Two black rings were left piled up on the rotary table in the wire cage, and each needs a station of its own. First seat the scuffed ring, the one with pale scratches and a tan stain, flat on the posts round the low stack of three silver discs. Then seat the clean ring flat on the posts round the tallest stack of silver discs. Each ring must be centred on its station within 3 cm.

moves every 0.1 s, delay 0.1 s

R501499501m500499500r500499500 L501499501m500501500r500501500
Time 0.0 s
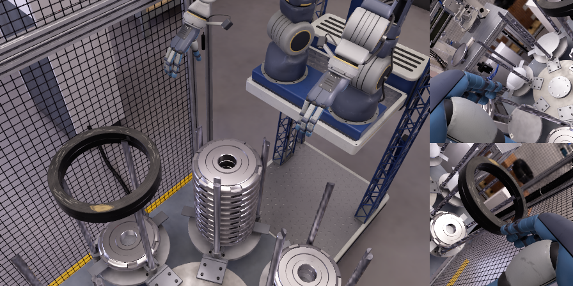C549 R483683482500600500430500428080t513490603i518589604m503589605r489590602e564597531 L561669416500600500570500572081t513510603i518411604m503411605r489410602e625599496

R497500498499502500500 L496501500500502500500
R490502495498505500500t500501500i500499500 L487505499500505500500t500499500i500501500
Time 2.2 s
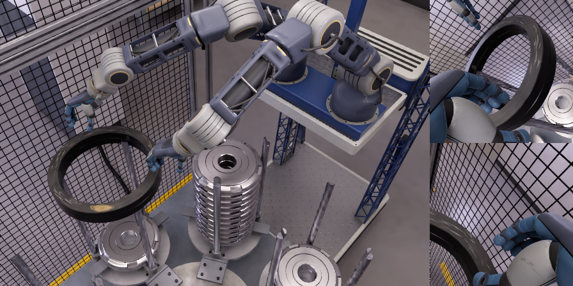C549 R410703440490596473405499532044t513514604i518568605m503572605r490573602e518637471 L473703405498600496592500461044t513486604i518432605m504428605r490427602e558626444

R472513485498504500500 L466514497500504500500
R481510489 L476510498500502501500
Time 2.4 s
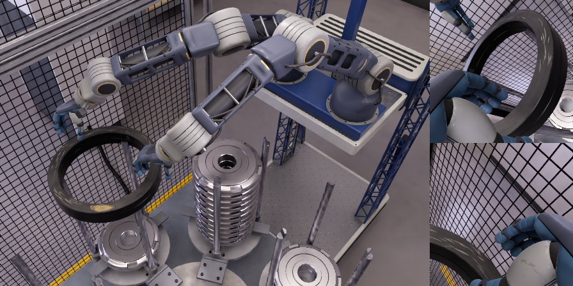C549 R403707436489595472407500537052t513507604i518572606m503572605r490573602e511647469 L465707404498600495590500456052t513493604i518428606m504428605r490427602e551636441

R490504494 L488505499
R497501498 L496502500
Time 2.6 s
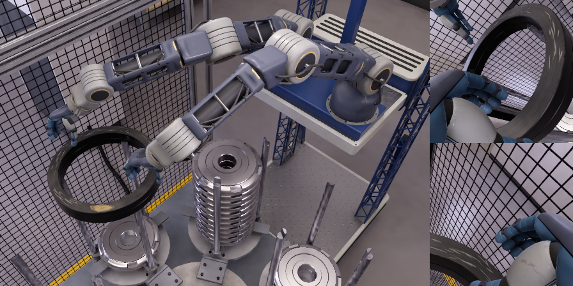C549 R399709434489595472407500537053t513507604i518572606m503573605r490573602e506654469 L460709404498600496590500456054t512494604i518428606m504427605r490427602e547643439

hold
R501499501500500500500
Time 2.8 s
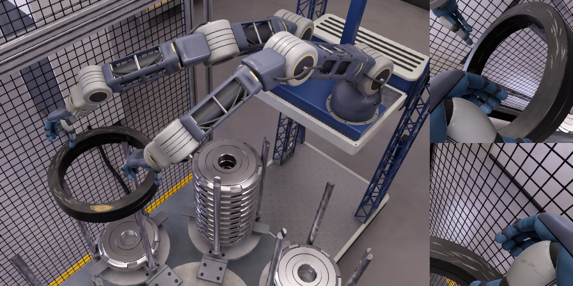C549 R399709434488595471407500537053t513507604i518572606m503573605r490573602e505656470 L460710404497600496590500456054t512494604i518428606m504427605r490427602e546644439

R501499501 L501498501
hold
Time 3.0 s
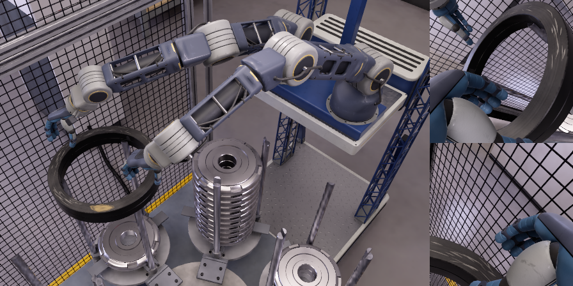C549 R399709434489595471407500538053t513507604i518572606m503573605r490573602e505656470 L460710404497600496590500456054t512494604i518428606m504427605r490427602e546644439

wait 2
R502497501 L502498501
hold
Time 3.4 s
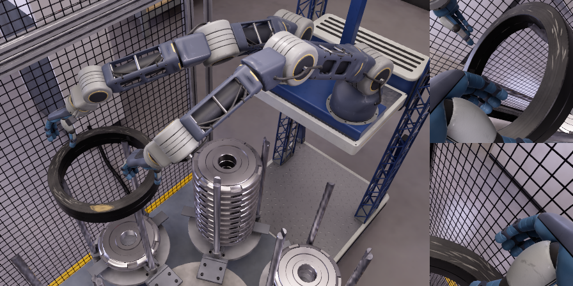C549 R399709434489595471407500537053t513507604i518572606m503573605r490573602e505656470 L460710404497600496590500456054t512494604i518428606m504427605r490427602e546644439

L502498501
hold
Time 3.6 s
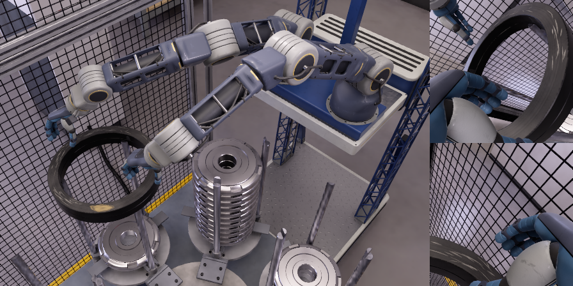C549 R399709434489595471407500537053t513507604i518572606m503573605r490573602e505655470 L460709404497600495590501456054t512494604i518428606m504427605r490427602e547644439

hold
R501506501t500503501r500498500 L501507500t500498500r500502500
R501514500t500504501i500496500m500495500r500495500 L501515500t500491500i500504500m500502500r500505500
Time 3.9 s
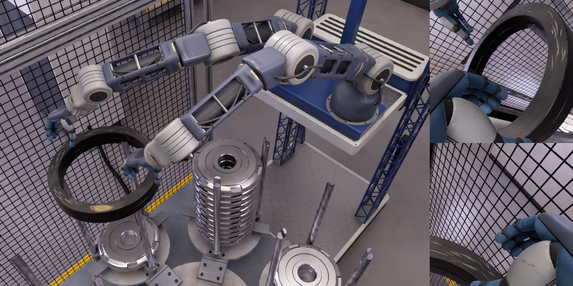C549 R399709434489595471407500537053t513507604i518572606m503573605r490573602e505655470 L460709404497600495590501456054t512494604i518428606m504427605r490427602e547644439

R501519500t500504500 L501519501t500495500m500505500
R501518500t500504500m500495500r500495500 L501517501t500495500r500505500
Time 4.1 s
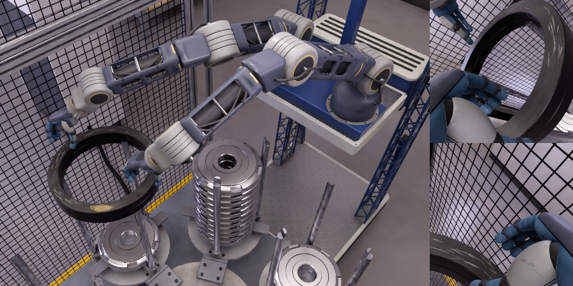C549 R399712434489595471407500537051t513508605i518572606m503572605r490571602e505656469 L460713404497600496590500456052t513492605i518428606m504427605r490429602e546645438

R501514501t499500500i500500499m499500500 L501515501i500504500m500505500
R501511501t500510499i500494499m500497499 L501511500t501491499i500505499m500502499
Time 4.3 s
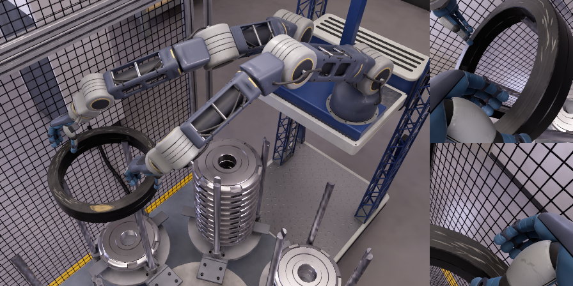C549 R399716434489595471407500537045t513511605i518569606m504568605r490568602e505658469 L460716404497600495590500456045t513488605i518431606m504431605r490432602e546646438

R501506501t500502500i500497500m500498500 L501505500t501480496i500511498m500505499
Rt501512498i500493499m500495499 Lt500495500i500504500m500502500
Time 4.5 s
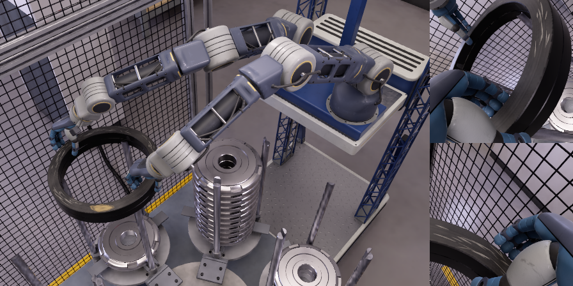C549 R399719434489595471407500537043t513512605i518568605m503568605r490567602e505659468 L460719404497600496590500456040t513486604i518434605m504433605r490433602e545647437

Rt500497500i500501500m500499500 L501499501t499506501i500498501m500501501
Rt500504500i500495500m500495500r500494500 Lt499506502i500497501m500504501r500506500
